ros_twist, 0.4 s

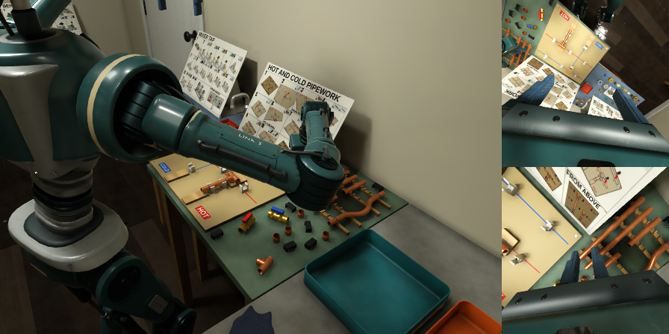R 482 -372 108, 26 11 -96, 57 -82 6, 23. L 416 1 511, 0 0 -100, 0 100 0, 110. Base. Camera -301 -658 683, 70 43 -58, 53 -85 1

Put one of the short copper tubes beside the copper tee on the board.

right_twist: {linear: {x: 0.028, y: -0.067, z: -0.025}, angular: {x: 0.06, y: -0.15, z: -0.70}}
right_gripper: {position: 0.023}
left_twist: {linear: {x: 0.000, y: 0.000, z: 0.000}, angular: {x: 0.00, y: 0.00, z: 0.00}}
left_gripper: {position: 0.110}
cmd_vel: {linear: {x: 0.000, y: 0.000}, angular: {z: 0.000}}
